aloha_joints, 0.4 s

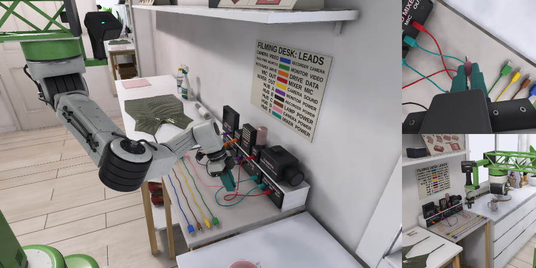R joints 73 80 -114 120 43 -80 104, 803 -208 908, 29 -30 -91, -72 -69 0, 11. Torso joints 462. Base. Camera 473 -799 1492, 30 82 -48, 94 -35 -1
[1.280, 1.389, -1.987, 2.103, 0.758, -1.398, 1.808, 0.11, 0.462, 0.000, 0.000, 0.000]

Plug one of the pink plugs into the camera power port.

[1.261, 1.447, -1.979, 2.079, 0.800, -1.263, 1.592, 0.00, 0.461, 0.000, 0.000, 0.000]
